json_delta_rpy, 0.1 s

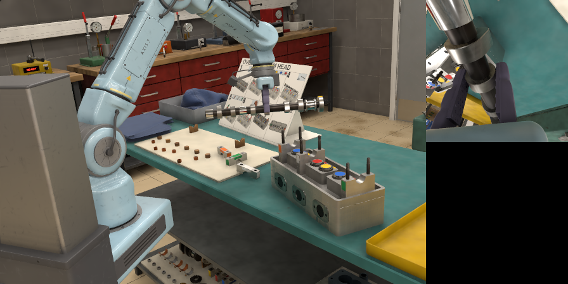R 514 -266 209, -18 -8 -98, 92 34 -20, 33. Base. Camera -688 -627 535, 87 39 -32, 38 -92 -9

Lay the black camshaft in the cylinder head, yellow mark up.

{"arm": {"position": {"x": -6.8, "y": -8.9, "z": 1.1}, "rotation": {"roll": 0.2, "pitch": 0.0, "yaw": -3.7}, "grip": 0.00}}
